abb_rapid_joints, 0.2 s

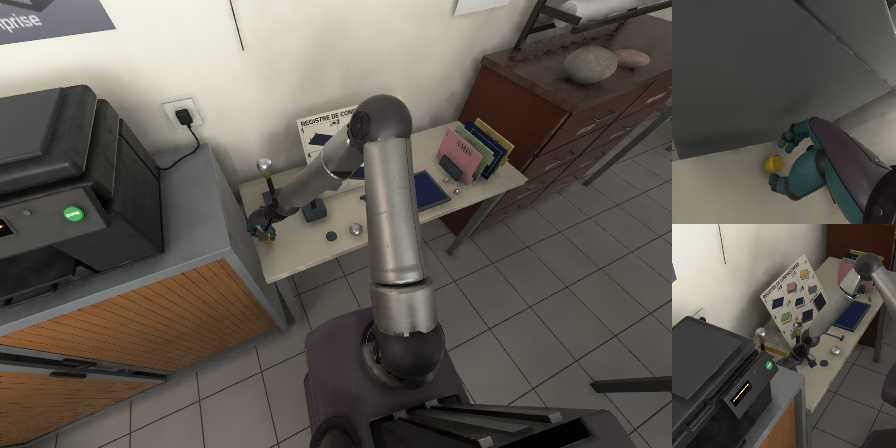R joints 4 53 33 103 -1 1 -44, 512 261 45, 0 0 -100, 55 83 0, 40, tips 15 19 124, 24 75 125, 6 75 125, -10 40 66, -21 39 59. Torso joints 622. Camera 12 137 776, 55 -14 -82, -24 -97 0
MoveAbsJ [4.1,52.8,32.9,103.2,-1.0,1.2,-44.5], vmax, fine, tool0;
g_MoveTo 40.2;
Set_thumb [15.4,19.5,124.2];
Set_index [23.6,74.8,125.3];
Set_middle [6.2,74.5,125.4];
Set_ring [-9.9,40.1,66.4];
Set_little [-20.9,38.9,59.3];
Set_torso [621.9];

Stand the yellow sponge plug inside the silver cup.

MoveAbsJ [4.0,53.8,32.7,103.0,-1.3,0.5,-44.7], vmax, fine, tool0;
g_MoveTo 42.9;
Set_thumb [15.4,17.5,124.2];
Set_index [23.9,75.2,125.3];
Set_middle [6.2,76.3,125.4];
Set_ring [-9.9,40.2,67.0];
Set_little [-21.4,38.9,60.0];
